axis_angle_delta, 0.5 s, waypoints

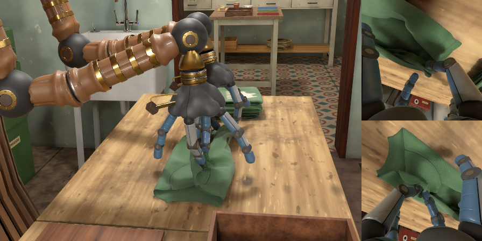R 609 -209 53, 8 -2 -100, 32 95 0, 0, tips 0 -11 179, 116 0 177, 1 9 179, -116 0 177. L 674 27 47, 25 -15 -96, -79 53 -30, 33, tips 0 27 179, 143 0 160, 0 -26 179, -145 0 158. Camera 610 -1205 500, -5 94 -34, 100 4 -3

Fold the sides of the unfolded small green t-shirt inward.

right gripper: 0.0; thumb: 0.0 2.8 -1.9; index: 0.1 0.0 0.0; middle: -0.1 -3.8 -3.0; ring: 0.0 0.0 0.0
left position: 0.2 -0.2 1.7; rotation: 0.51 0.86 0.00 6.7; gripper: 4.8; thumb: 0.0 0.6 0.0; index: 0.3 0.0 -0.3; middle: 0.0 -0.7 0.0; ring: -0.1 0.0 -0.1
